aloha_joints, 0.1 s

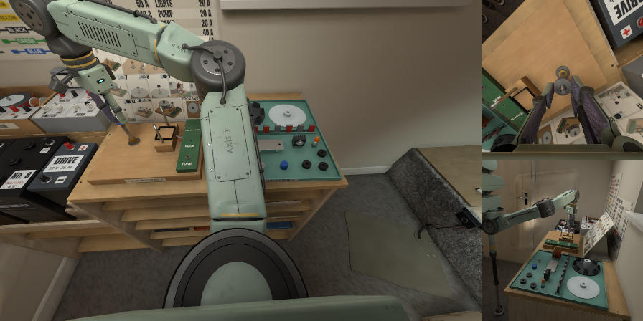R joints 3 114 -86 74 112 -100 109, 684 349 143, 0 0 -100, 58 82 0, 29. Torso joints 565. Base. Head -3 52. Camera 231 -4 468, 62 -4 -78, -6 -100 0
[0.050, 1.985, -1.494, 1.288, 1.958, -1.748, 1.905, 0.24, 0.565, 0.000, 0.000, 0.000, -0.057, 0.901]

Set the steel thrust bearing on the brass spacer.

[0.054, 1.970, -1.500, 1.302, 1.946, -1.738, 1.912, 0.17, 0.565, 0.000, 0.000, 0.000, -0.055, 0.899]
